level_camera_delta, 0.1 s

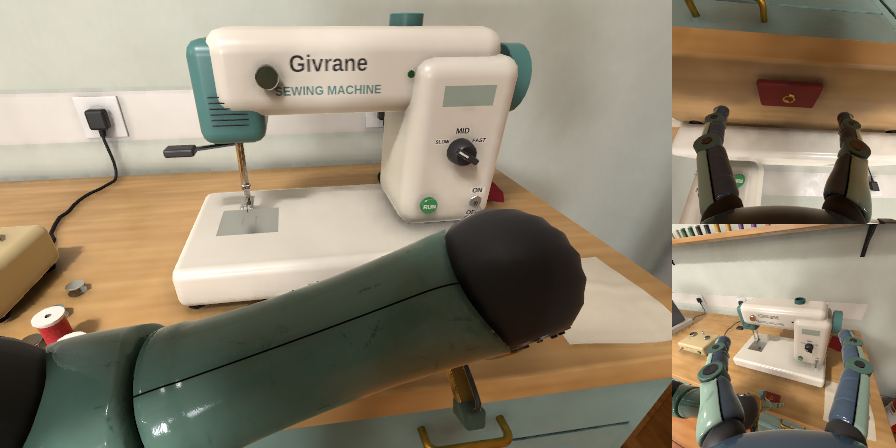R 180 -96 157, -44 10 89, 90 0 44, 83, tips 0 -50 96, 0 49 97. L 68 258 219, -7 87 50, -99 0 -14, 83, tips 0 50 96, 0 -49 97. Camera 298, 0 51 86, 100 0 0

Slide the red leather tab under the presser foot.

R500500500500500500500 L499504501t500500500i500500500
